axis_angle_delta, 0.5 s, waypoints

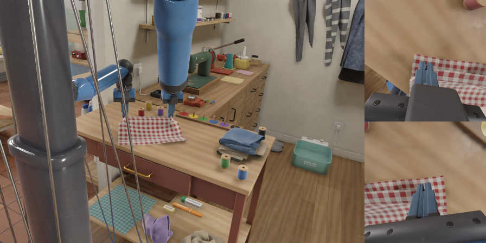R 576 54 896, 10 10 -99, 69 -72 0, 2. L 448 222 898, 8 5 -100, 59 -81 1, 2. Base. Camera -492 -530 1419, 82 40 -42, 46 -88 7

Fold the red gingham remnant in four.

right position: -3.0 -2.6 5.4; rotation: 0.34 -0.38 -0.86 1.3; gripper: 0.3
left position: -3.7 -2.8 5.4; rotation: 0.19 -0.66 0.72 2.8; gripper: 0.3
base: 0.0 0.0 0.0
